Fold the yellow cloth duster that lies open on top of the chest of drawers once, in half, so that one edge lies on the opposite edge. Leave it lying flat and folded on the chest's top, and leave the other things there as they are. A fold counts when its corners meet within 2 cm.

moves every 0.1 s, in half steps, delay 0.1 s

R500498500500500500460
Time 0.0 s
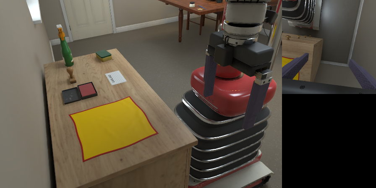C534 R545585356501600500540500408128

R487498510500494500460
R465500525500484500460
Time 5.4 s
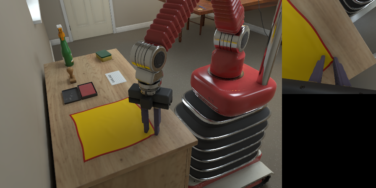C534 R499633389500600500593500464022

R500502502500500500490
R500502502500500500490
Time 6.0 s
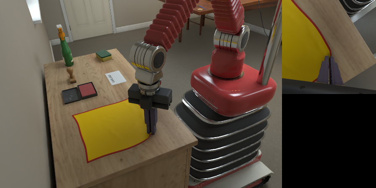C534 R499633389501600500593500464004

hold
R502502502500500500500
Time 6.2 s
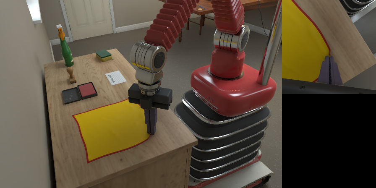C534 R499633389500600500593500464002

hold
hold
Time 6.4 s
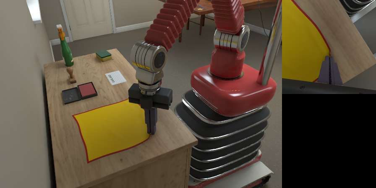C534 R499633389500600500593500464002

hold
hold
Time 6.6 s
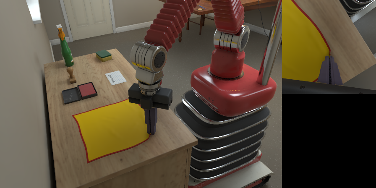C534 R499633389500600500593500464002

hold
hold
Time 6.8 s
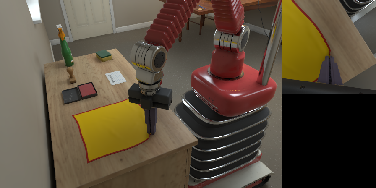C534 R499633389500600500593500464002

R493484505497500494500
R481468509496502488500
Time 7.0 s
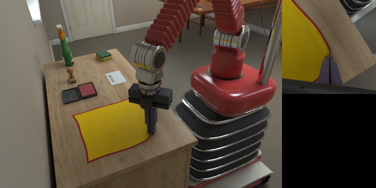C534 R499633389501600499593499464002

R458458518493506481500
R441462526491510477500
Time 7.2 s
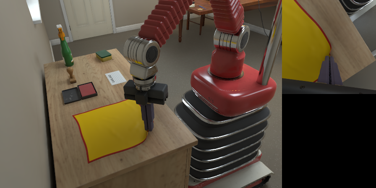C534 R495628391507600497592492462002

R430472532489522477500
R428484536489536481500
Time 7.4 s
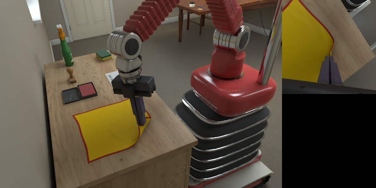C534 R489626393514599493590485459002

R437492539490546485500
R449494539492550489500
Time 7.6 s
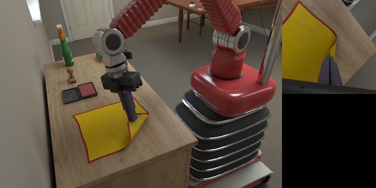C534 R482625398519597487581477447002

R460496536493554493500
R468498533493554495500
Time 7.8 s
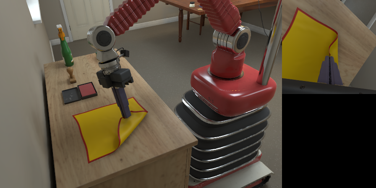C534 R476624402519596479565472430002

R474498532494554497500
R478500531495554497500
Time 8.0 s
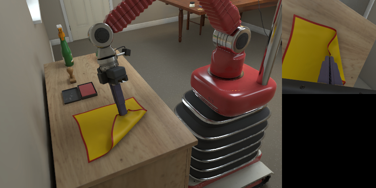C534 R473624405517595475553469421002

R481498535494556497500
R481500541492554499500
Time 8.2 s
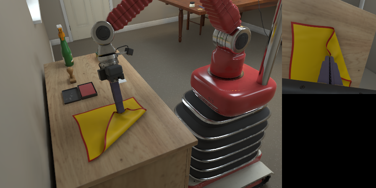C534 R471625408513594470536467413002

R486500546492554499500
R491502550492554499500
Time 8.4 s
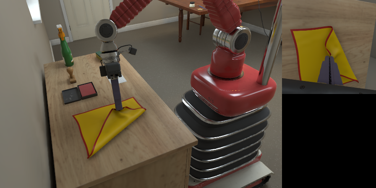C534 R469625413507593465518464408002

R495502553490554499500
R499504555488554502500
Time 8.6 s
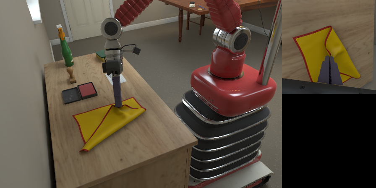C534 R468625418499592461499461408002

R506504558488554504500
R514506557486552504500
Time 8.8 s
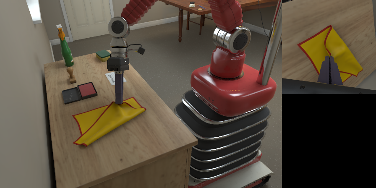C534 R468626424491590458481456412002

R523508553485548506500
R531510548483544508500
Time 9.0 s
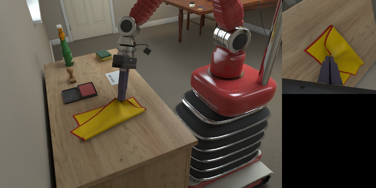C534 R470627430481587455465451420002

R533512534487530508500
R530514516493510505500
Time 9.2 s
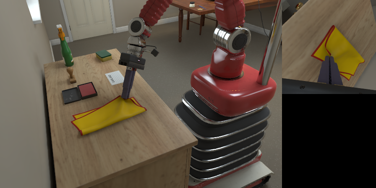C534 R473628435471584454455445429002

R519510503496498503500
hold
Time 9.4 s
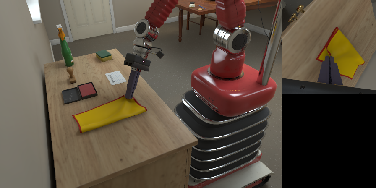C534 R476630436469582453455443431002

hold
hold
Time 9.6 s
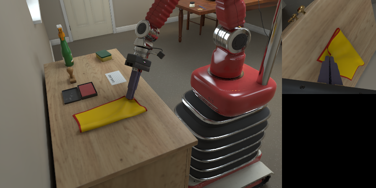C534 R477630436469582452456443431002

hold
R502496500507498495528
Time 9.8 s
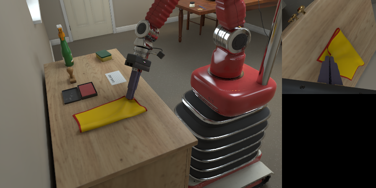C534 R477630436469582452456443431002

R502496498515496490500
R500496498520494487500
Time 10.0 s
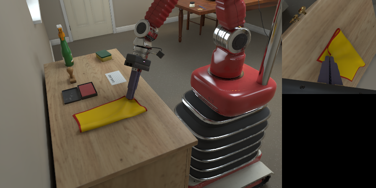C534 R477630436472584455456446428002

R500496500520494487500
R500496502521494489500
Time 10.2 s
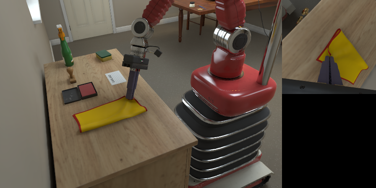C534 R477630436477589460455454423005

R500496502526492486500
R500496500534490483500
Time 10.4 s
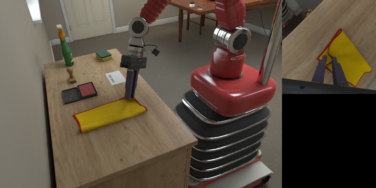C534 R477630436482593467455462419023

R498496502540490480500
R498498502544490480500
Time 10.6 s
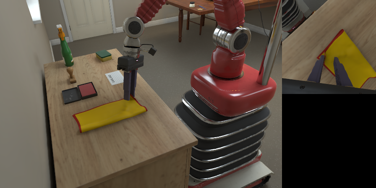C534 R477629436491598482457481412030

R498498502548488479520
R500498500536492485500
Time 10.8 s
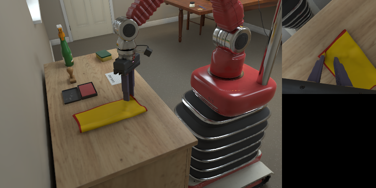C534 R477629436500600499460499408030

R500498500
hold
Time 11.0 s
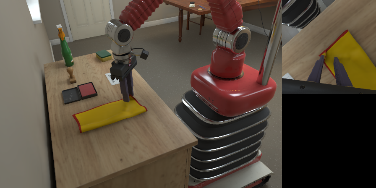C534 R477629436503600507461507408032

hold
hold
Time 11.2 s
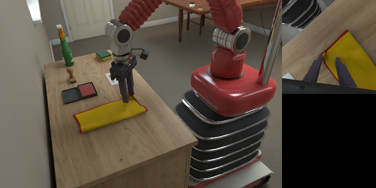C534 R477629436503600506461507408046

R500496502500498500500
R503500510506498497500
